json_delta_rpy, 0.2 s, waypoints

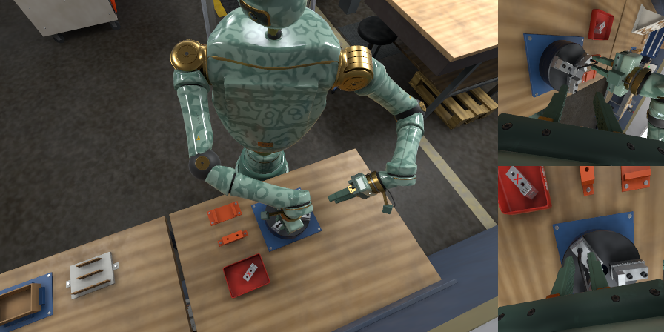R 422 69 130, 4 -12 -99, -88 -47 2, 22. L 352 241 224, 20 -74 -64, 17 -62 77, 42. Base. Camera 649 -25 1029, -45 -4 -89, -6 100 -1

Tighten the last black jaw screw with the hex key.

{"right": {"position": {"x": -0.4, "y": -0.5, "z": -0.4}, "rotation": {"roll": 0.1, "pitch": 0.0, "yaw": 0.0}, "grip": 0.00}, "base": {"forward": 0.0, "left": 0.1, "turn_left": 0.0}}
